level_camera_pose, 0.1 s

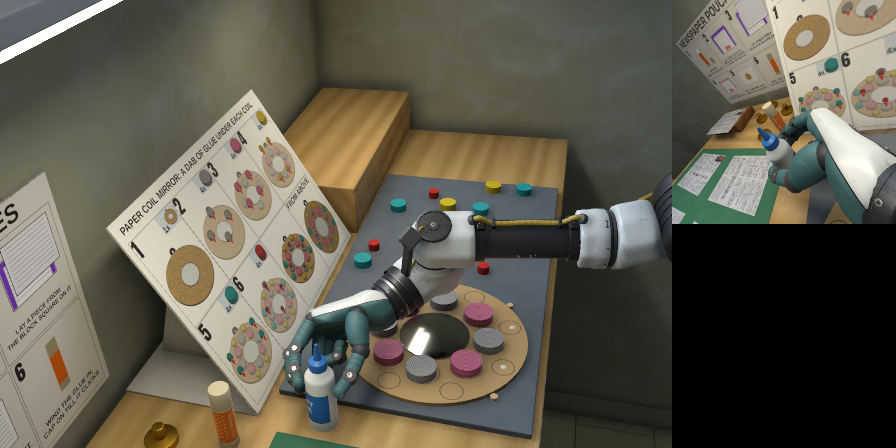R -64 621 638, -29 43 -86, -95 -1 31, 35, tips 16 20 124, 24 69 125, 6 71 125, -10 42 56, -22 42 51. Base. Camera 684, -4 53 85, 100 7 0
R484655409471543414405499531035t500500500i500500500m500500500r500500500l500500500 B500500500

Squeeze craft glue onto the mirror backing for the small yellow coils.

R484655409471543414405499531068t500484500i500519500m500518500r500499504l500499503
